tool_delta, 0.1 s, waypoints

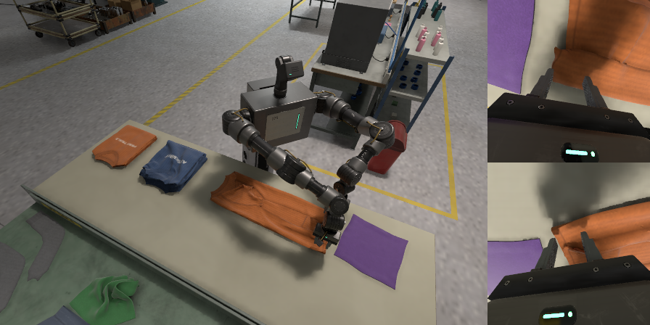R 390 1142 573, -1 100 0, -89 -1 46, 46. L 478 1142 742, -3 100 -6, -89 0 46, 57. Base. Camera 2016, 1 72 70, 100 -2 0

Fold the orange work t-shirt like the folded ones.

R500499517501500502500 L498500517501503501504 B500500500
